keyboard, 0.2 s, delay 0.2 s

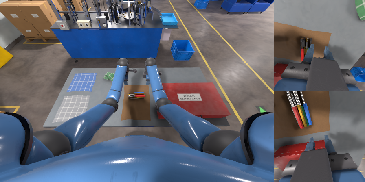R 98 677 521, 0 100 0, -1 0 100, 36. L -101 679 521, 0 100 0, -1 0 100, 36. Base. Head 0 58. Camera 1616, 0 85 53, 100 0 0

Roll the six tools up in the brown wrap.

-
